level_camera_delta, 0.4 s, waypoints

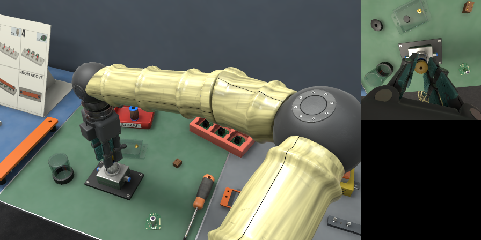R -192 683 603, -1 100 0, 70 1 -71, 24. Camera 1613, -1 68 73, 100 1 0

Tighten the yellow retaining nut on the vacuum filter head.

R501500500499596500476
